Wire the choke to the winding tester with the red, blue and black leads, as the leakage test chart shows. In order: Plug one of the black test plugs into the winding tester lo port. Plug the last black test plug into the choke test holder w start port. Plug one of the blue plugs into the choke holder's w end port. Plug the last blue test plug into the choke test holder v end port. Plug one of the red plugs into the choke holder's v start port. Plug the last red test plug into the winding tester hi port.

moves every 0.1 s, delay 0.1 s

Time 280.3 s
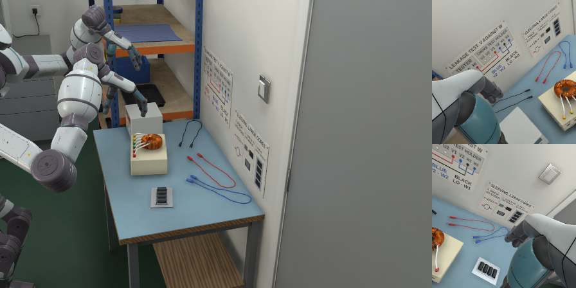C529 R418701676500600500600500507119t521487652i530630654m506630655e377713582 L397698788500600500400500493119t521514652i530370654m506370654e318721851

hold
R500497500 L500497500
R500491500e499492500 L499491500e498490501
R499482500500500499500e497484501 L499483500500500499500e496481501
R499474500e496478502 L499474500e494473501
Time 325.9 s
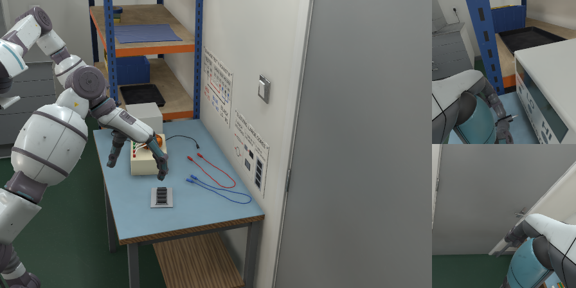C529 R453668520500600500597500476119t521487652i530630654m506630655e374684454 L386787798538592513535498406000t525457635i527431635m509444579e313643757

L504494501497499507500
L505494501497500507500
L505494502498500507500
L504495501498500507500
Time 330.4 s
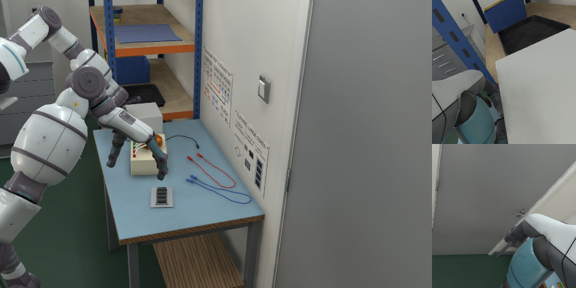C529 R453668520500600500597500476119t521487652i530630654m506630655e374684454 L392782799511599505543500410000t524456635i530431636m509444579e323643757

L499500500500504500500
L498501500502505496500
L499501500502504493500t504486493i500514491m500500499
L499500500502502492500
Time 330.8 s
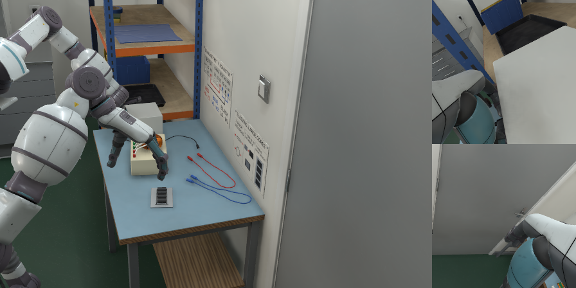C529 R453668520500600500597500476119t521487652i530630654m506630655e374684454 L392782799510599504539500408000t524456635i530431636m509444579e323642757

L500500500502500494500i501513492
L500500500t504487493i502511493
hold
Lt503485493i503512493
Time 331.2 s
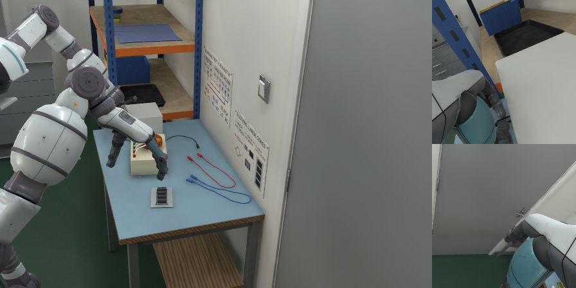C529 R453668520500600500597500476119t521487652i530630654m506630655e374684454 L392782799518598506537499407000t525457635i527431636m509444578e320641757

Lt503484492i503514492
Lt503483491i503515491m500500501
Li501516490
hold
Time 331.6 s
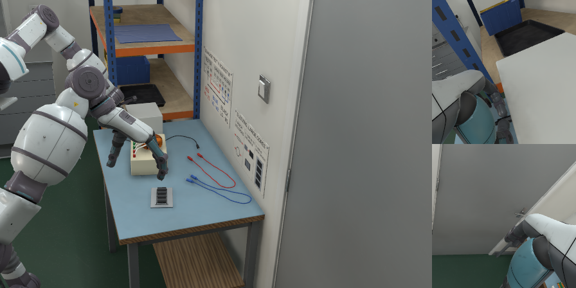C529 R453667520500600500597500476119t521487652i530630654m506630655e374684454 L392782799518598506537499407000t526456635i529431636m509444578e320641757

Li503515491
hold
hold
Li500516490
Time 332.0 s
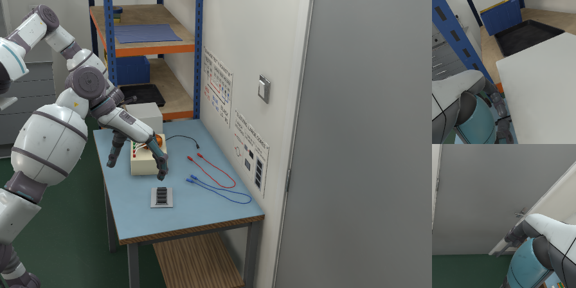C529 R453668520500600500597500476119t521487652i530630654m506630655e374684454 L392782800518598506538499407000t526456635i531431636m509444579e320641757

hold
hold
Lt504484491i503513491
Lt503488494i502510494m500500499
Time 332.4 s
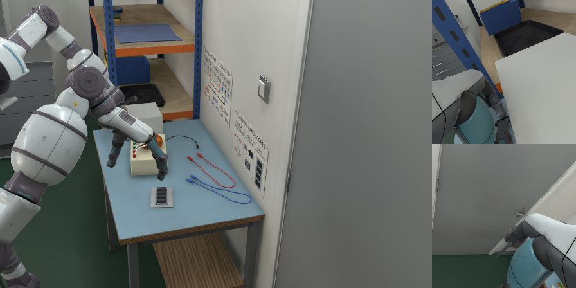C529 R453668520500600500597500476119t521487652i530630654m506630655e374684454 L392782799518598506537499407000t525457635i527431636m509444579e320641757

Lt502491495i501507495
L501500501t503489495i502509495
L502500501t503488494i502510494
L503500501t503486493i502512493
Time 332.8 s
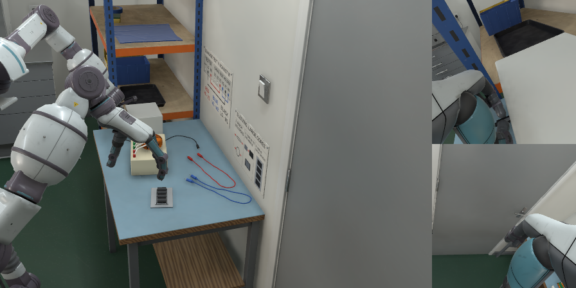C529 R453668520500600500597500476119t521487652i530630654m506630655e374684454 L392782799518598506537499407000t525457635i527431636m509444578e320641757

L504501502t503485492i502513492
L500501500t504483491i503515491m500500501
hold
hold
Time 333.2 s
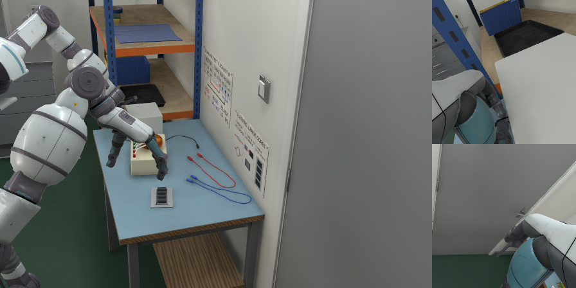C529 R453667520500600500597500476119t521487652i530630654m506630655e374684454 L392782800518598506537499407000t525457635i527431636m509444578e321642757

Lt502484491
hold
hold
Lt503483491i499516489
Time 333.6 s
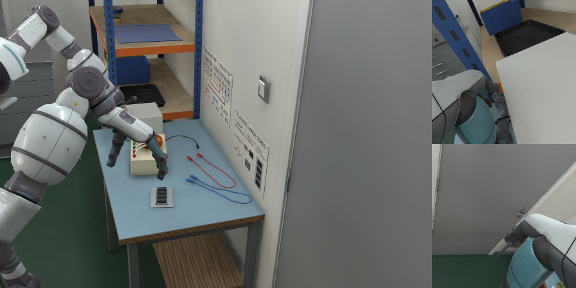C529 R453667520500600500597500476119t521487652i530630654m506630655e374684454 L392782800518598506538499407000t526456635i532431636m509444579e320641757

hold
hold
Lt504487493i501512493m500500499
L499500500t503491495i500508495
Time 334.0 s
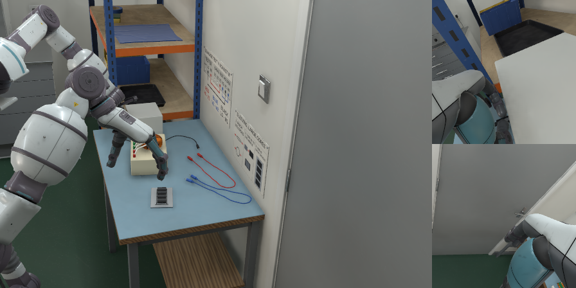C529 R453668520500600500597500476119t521487652i530630654m506630655e374684454 L393782799518598506538499407000t525456635i529430636m509444579e321642757

L496500499
L493500498500501499500
L489501496503501495500
L488503494505501490500t501489494i502510494
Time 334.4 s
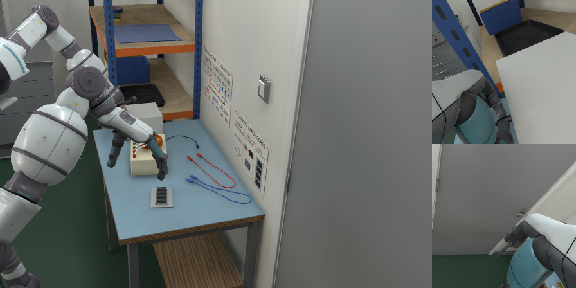C529 R453668520500600500597500476119t521487652i530630654m506630655e374684454 L391783799518598506537499407000t526457635i527430636m509444578e320641757

L488504493506500487500t501490495i502508495
L489504493506500487500t501489495i502510495
L493502495504500491500t501490495i502509495
Lt501491495
